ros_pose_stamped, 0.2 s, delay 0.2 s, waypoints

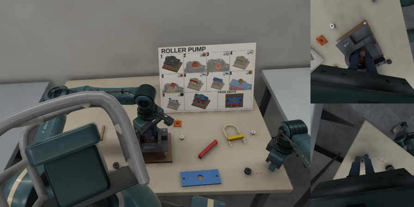R 426 -433 17, 1 0 -100, -87 49 -1, 15. L 398 23 99, 1 0 -100, -87 49 0, 20. Base. Camera -113 -195 814, 67 25 -70, 27 -96 -7
right_pose: {position: {x: 0.4257, y: -0.4326, z: 0.0167}, orientation: {x: -0.506, y: 0.862, z: -0.001, w: 0.005}}
right_gripper: {position: 0.0145}
left_pose: {position: {x: 0.3985, y: 0.0226, z: 0.0991}, orientation: {x: -0.505, y: 0.863, z: -0.001, w: 0.003}}
left_gripper: {position: 0.0196}
base: {forward: 0.0000, left: 0.0000, turn_left: 0.000}

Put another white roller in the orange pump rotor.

right_pose: {position: {x: 0.4229, y: -0.4230, z: 0.0467}, orientation: {x: -0.506, y: 0.862, z: 0.001, w: 0.002}}
right_gripper: {position: 0.0000}
left_pose: {position: {x: 0.3985, y: 0.0226, z: 0.1291}, orientation: {x: -0.504, y: 0.863, z: -0.001, w: 0.003}}
left_gripper: {position: 0.0195}
base: {forward: 0.0000, left: -0.0001, turn_left: 0.000}
